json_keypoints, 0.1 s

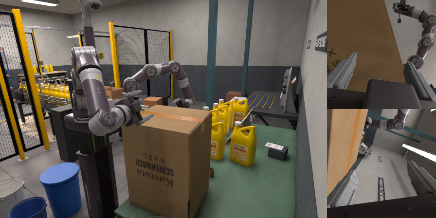R 441 -220 605, 0 100 0, -49 0 87, 94. L 382 217 448, -1 -100 -1, -50 -1 86, 93. Base. Camera 871 -830 806, -47 84 -29, 88 48 -3
{"right": {"points": [441.9, -339.6, 605.0, 469.5, -219.4, 555.4, 413.4, -219.7, 654.6]}, "left": {"points": [382.5, 336.8, 449.7, 353.3, 216.4, 497.1, 410.5, 217.3, 399.3]}, "base": [0.0, 0.0, 0.000]}

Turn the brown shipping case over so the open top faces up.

{"right": {"points": [442.0, -338.1, 605.4, 469.4, -218.0, 555.6, 413.3, -218.1, 654.8]}, "left": {"points": [382.2, 338.1, 449.2, 353.2, 217.8, 496.9, 410.3, 218.5, 399.1]}, "base": [-3.2, -9.7, -0.029]}
